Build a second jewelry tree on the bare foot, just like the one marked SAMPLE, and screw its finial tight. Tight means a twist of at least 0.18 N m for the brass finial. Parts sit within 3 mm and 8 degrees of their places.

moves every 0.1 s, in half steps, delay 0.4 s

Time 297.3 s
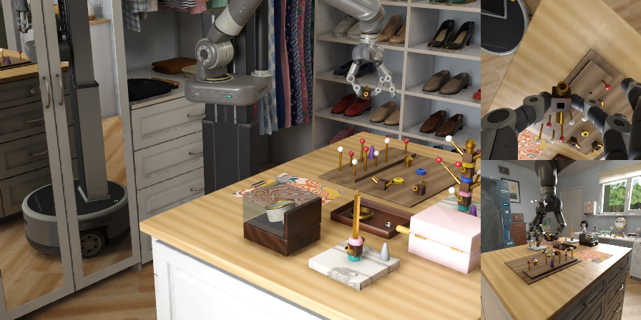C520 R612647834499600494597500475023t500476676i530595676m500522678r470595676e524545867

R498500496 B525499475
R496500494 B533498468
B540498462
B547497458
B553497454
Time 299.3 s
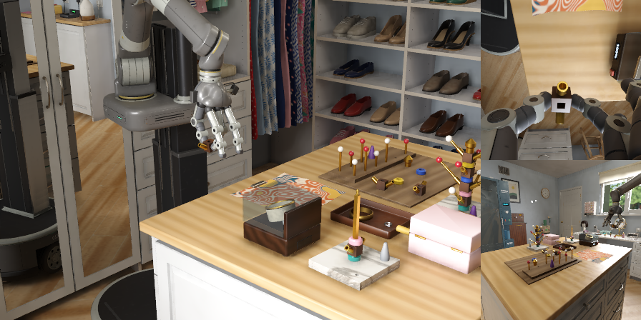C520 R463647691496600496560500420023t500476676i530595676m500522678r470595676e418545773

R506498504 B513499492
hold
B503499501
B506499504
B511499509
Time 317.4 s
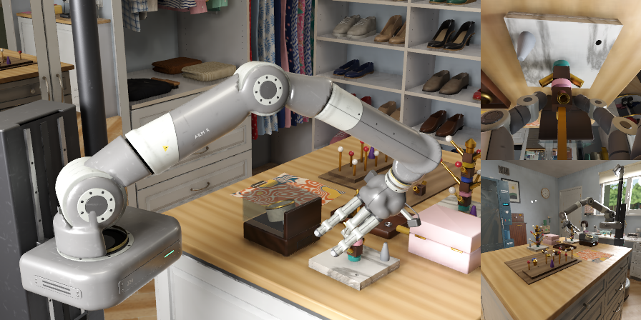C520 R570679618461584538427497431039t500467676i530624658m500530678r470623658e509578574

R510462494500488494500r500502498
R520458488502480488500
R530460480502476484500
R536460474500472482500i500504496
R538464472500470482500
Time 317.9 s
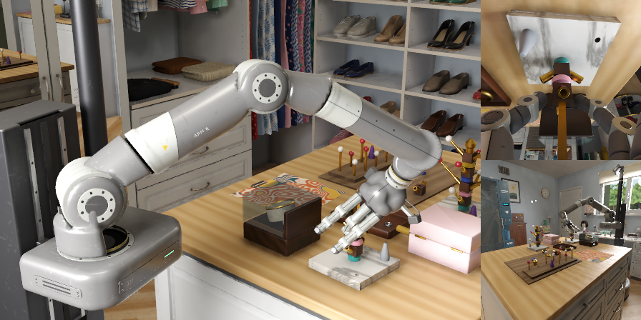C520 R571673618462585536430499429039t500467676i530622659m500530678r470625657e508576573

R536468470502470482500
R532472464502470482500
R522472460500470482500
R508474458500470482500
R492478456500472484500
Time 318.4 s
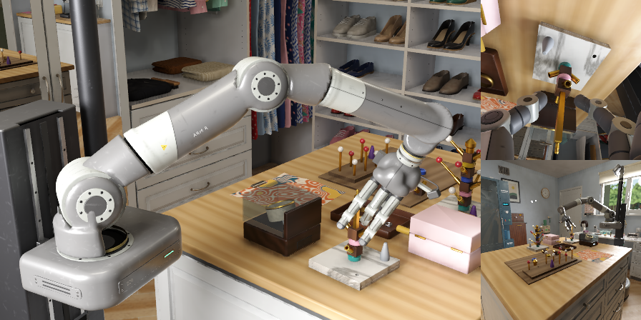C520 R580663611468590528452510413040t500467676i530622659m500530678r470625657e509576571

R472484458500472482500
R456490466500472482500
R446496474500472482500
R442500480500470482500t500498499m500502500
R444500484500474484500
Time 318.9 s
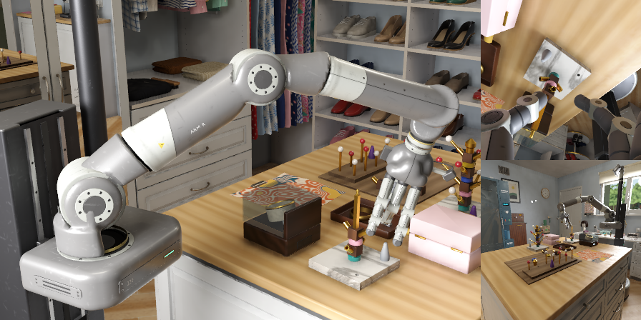C520 R582658600475594522478516404040t500467676i530622659m500530678r470625657e504565566

R452498484500480488500
R466498488500486492500t500499500
R480498492500490496500
R492498496
hold
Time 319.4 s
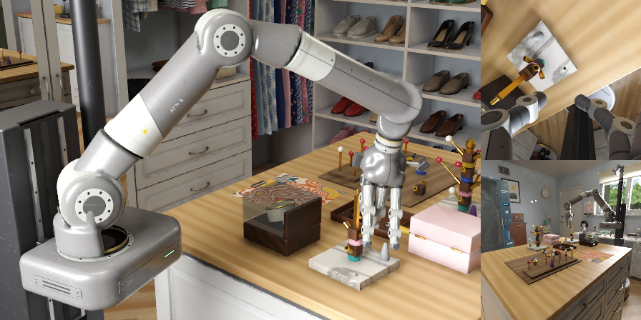C520 R568657594487597518507519402042t500466676i530622659m500532678r470625657e488548562

hold
hold
hold
B495500496
B486500490
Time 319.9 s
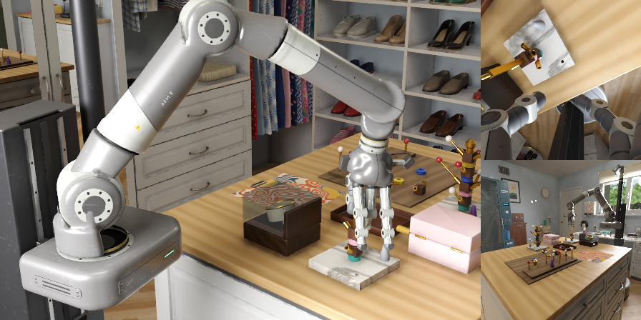C520 R564657592488598517514519403043t500465676i530622659m500532678r470625657e486545561

B476500483
B467501477
R498498498 B458501470
B450502466
B444502462
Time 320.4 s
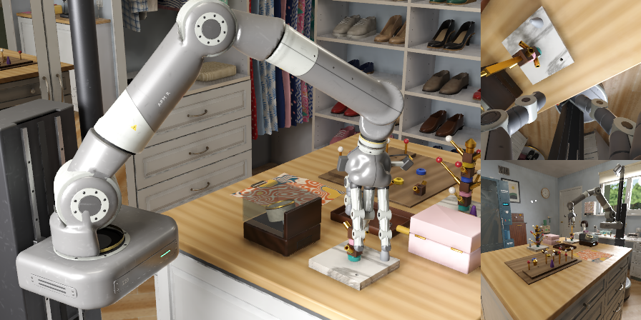C520 R561657591489598517511519402043t500465676i530622659m500532678r470625657e481546562

B439502459
B436503456
B433503453
B433503455
B434503456
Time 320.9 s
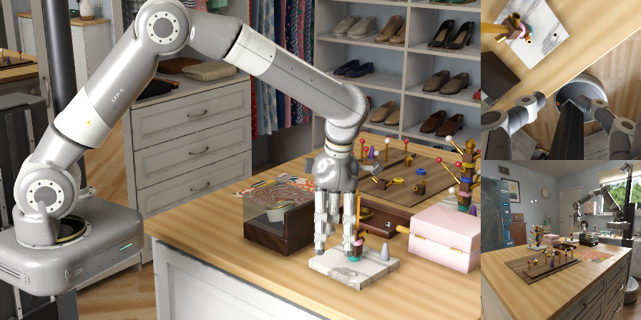C520 R541657586491598519497519402043t500465676i530622659m500532678r470625657e458546569

B436503457
B440502460
B446502464
B452502467
B460501472
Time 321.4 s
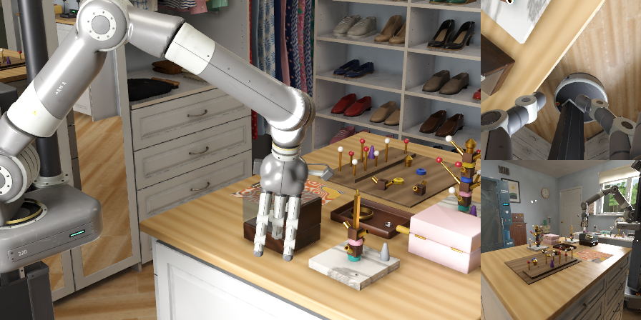C520 R515657584495598520480519404043t500465676i530622659m500532678r470625657e431545581

B469501479
B478501485
R502502500 B488501492
B495500497
B496500495
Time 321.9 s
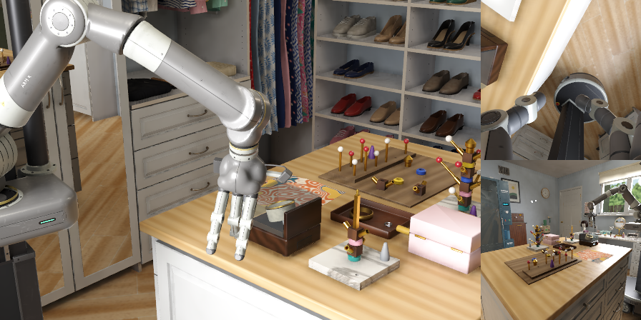C520 R497657585497598521469519407043t500465676i530622659m500532678r470625657e413545593

R500500498 B491501489
B485501483
B480501480
B475501475
R500500498 B470501470
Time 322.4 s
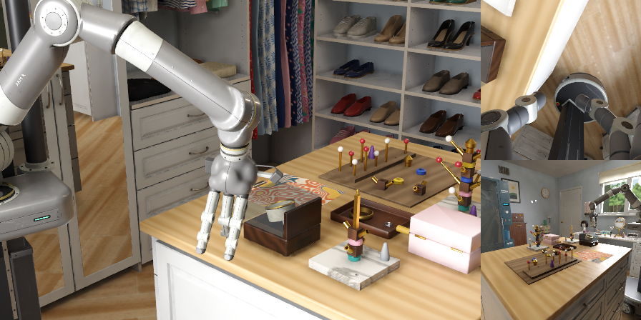C520 R493657584498598521465519408043t500465676i530622659m500532678r470625657e410546595

B465501465
B460502460
B456502454
B452502451
B448503446
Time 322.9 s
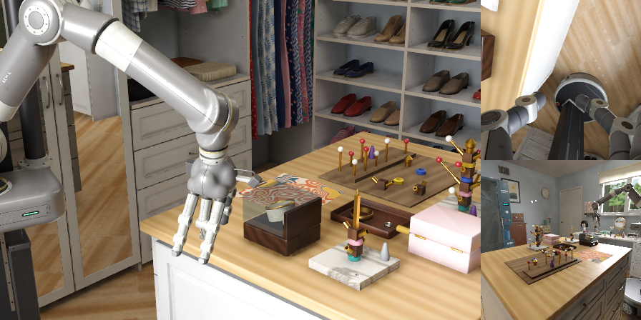C520 R482657581500598521456519412043t500465676i530622659m500532678r470625657e400546601

B444503441
B441504439
R498500502 B438504436
R498500498 B435504433
B433504431
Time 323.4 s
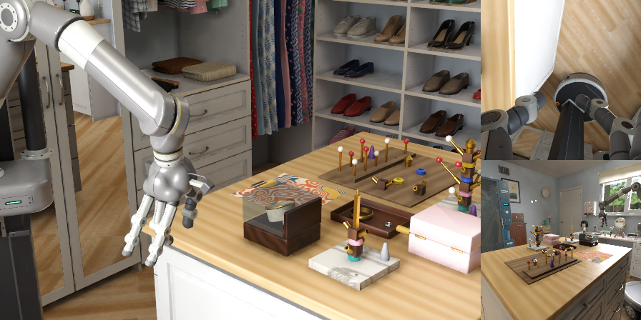C520 R459657578504598520439519423043t500465676i530622659m500532678r470625657e382546614

R500498500498500500500 B432505428
R500500500 B430505425
B429505426
B428506425
B427506424
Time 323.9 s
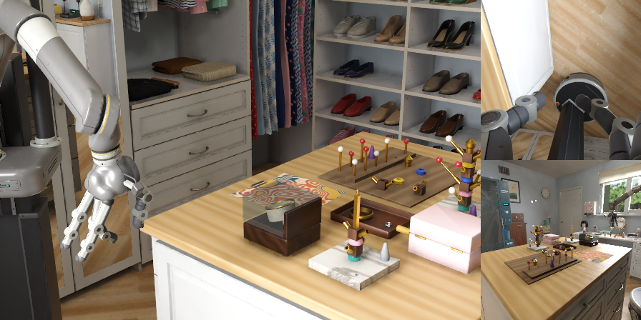C520 R428657582509598518421518442043t500465676i530622659m500532678r470625657e364545637

B427506426
B428506426
B429505427
B430505430
B431505430
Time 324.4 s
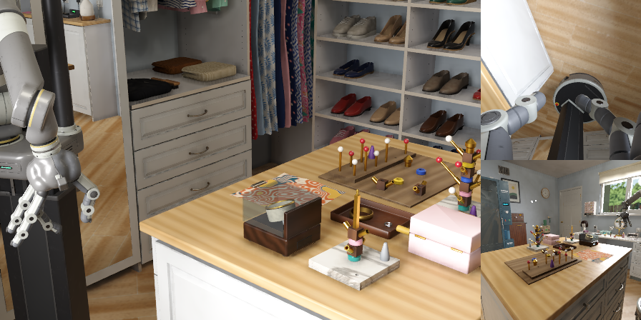C520 R397657595514598514407518468043t500465676i530622659m500532678r470625657e352545667

B433505432
B436504435
R502500500 B439504439
B441504441
B444503445
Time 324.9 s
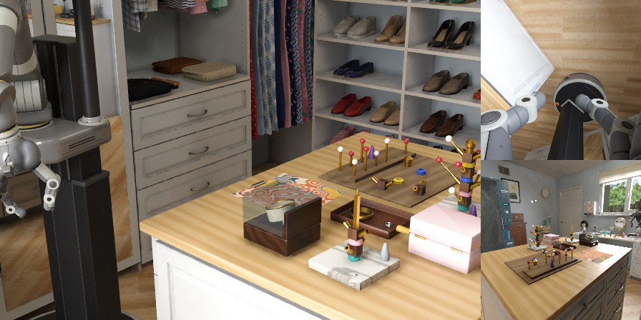C520 R370657619518598509402518498043t500465676i530622659m500532678r470625657e349545698

B448503450
B452502452
B456502457
B461502461
B465501466
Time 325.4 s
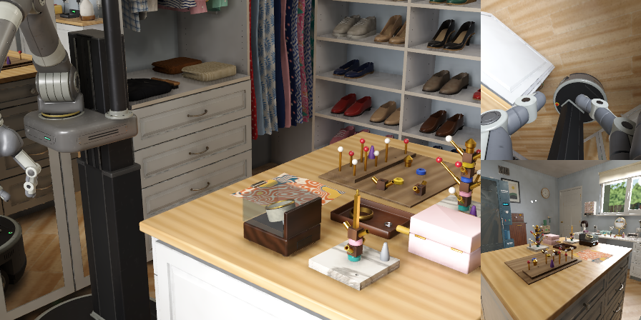C520 R356657641520598505404518521043t500465676i530622659m500532678r470625657e353545723

R500500498 B470501473
B475501477
B480500482
R500502500 B485500487
B490500490
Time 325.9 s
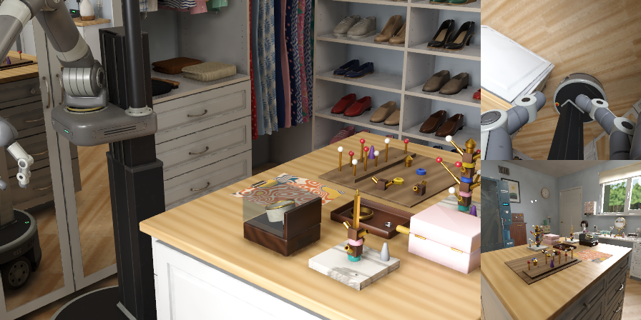C520 R349657656520598502408518534043t500465676i530622659m500532678r470625657e359545739

R500500498
B496500501
B489500510
B479500522
R508496504 B469499535
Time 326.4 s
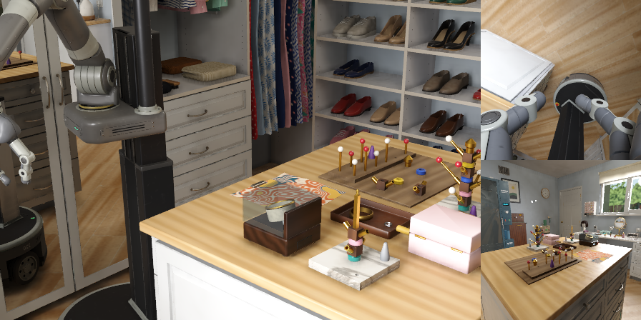C520 R350657661520598501409518537043t500465676i530622659m500532678r470625657e363545744

R506498502 B460498547
R506500500 B453497556
B447497563
B441496567
B436495572
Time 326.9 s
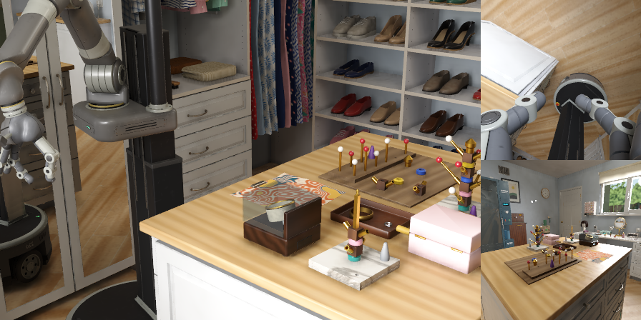C520 R380657665520598504406519527043t500465676i530622659m500532678r470625657e380545749

R502498502 B433495574
B433495574
R498498502 B434494573
B436495570
B439495563
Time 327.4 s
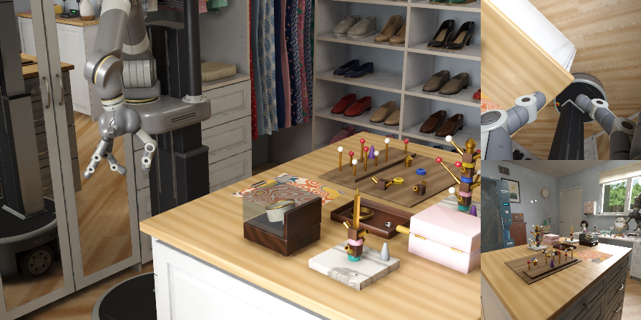C520 R439657685519598508402518504043t500465676i530622659m500532678r470625657e423545768

B445496558
B451497551
R496500498 B459497542
R496500498 B467498534
R496500498 B477498522
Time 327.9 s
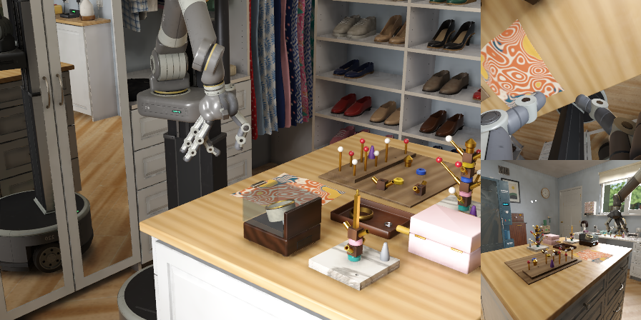C520 R498657723515598512404518478043t500465676i530622659m500532678r470625657e461545799

B487499512
R494502494
R496502496
hold
hold
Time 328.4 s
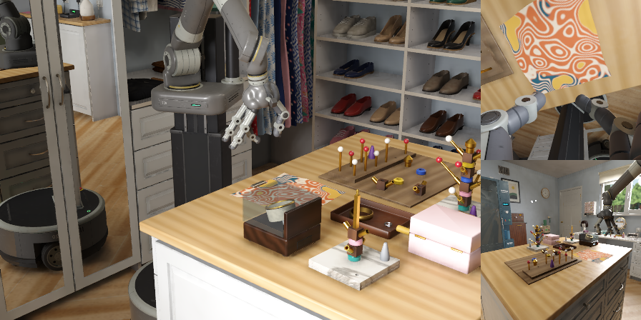C520 R520657745514598514407518467043t500465676i530622659m500532678r470625657e474545816

hold
hold
hold
hold
B501500502
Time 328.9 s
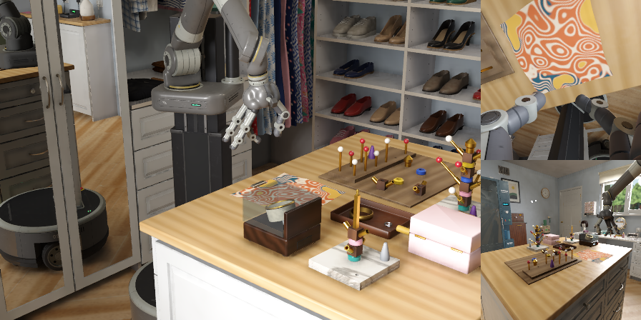C520 R520657745514598514407518467043t500465676i530622659m500532678r470625657e474545816

B506500510
B513500523
B520501539
R502502500 B526501553
R504500502 B532502563
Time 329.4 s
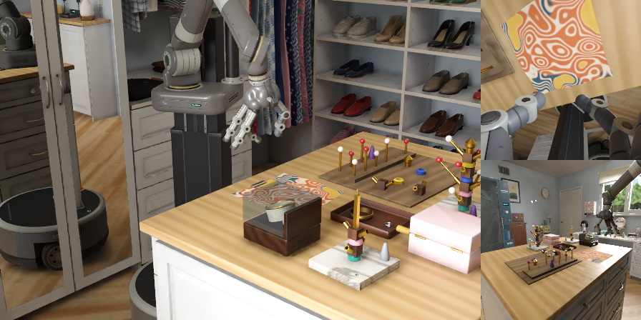C520 R521657744514598514408518466043t500465676i530622659m500532678r470625657e474545815

R502500500 B536503571
R502500500 B539503576
B540503576
B540504577
B539504574
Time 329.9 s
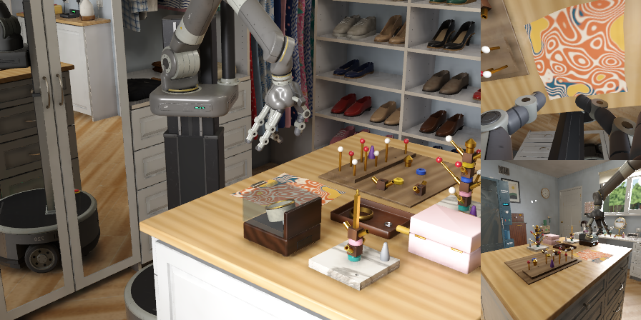C520 R543657746511598517416518449043t500465676i530622659m500532678r470625657e484545806

B536503565
B531503555
B525502546
B518502532
R498500498 B511501518
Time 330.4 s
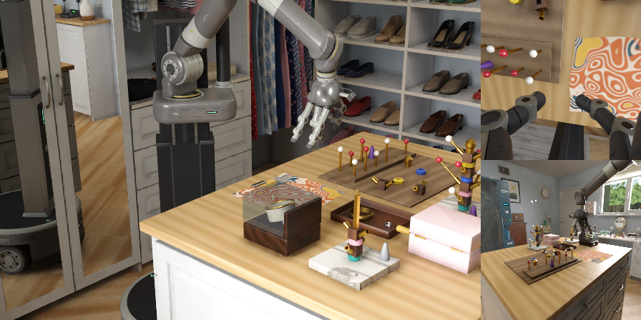C520 R575657756505598519434518427043t500465676i530622659m500532678r470625657e499545798

hold
R496498498
hold
hold
hold
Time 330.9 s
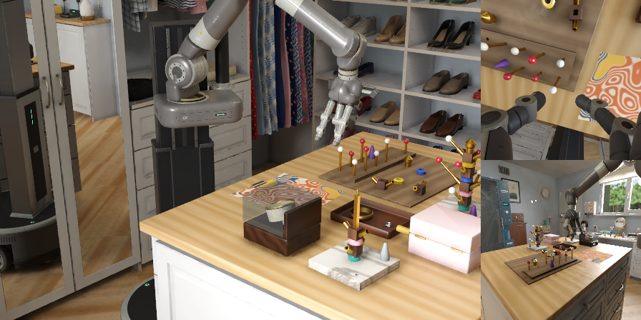C520 R584657761504598520441518422043t500465676i530622659m500532678r470625657e506545795

R514500502498496498500 B500500500
R532500506496490496500
R556510510496482492500
R574524512494476488500
R584530513490470486500
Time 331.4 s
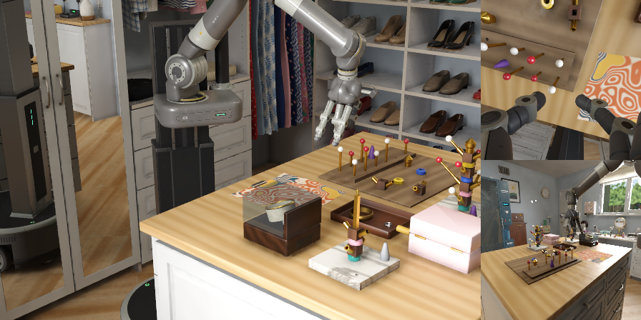C520 R584657761504598519442518421043t500465676i530622659m500532678r470625657e506546795

R588532515490468484500
R586534515490468482500
R584534515490468482500
R582534515490468482500
R582536515488468480500
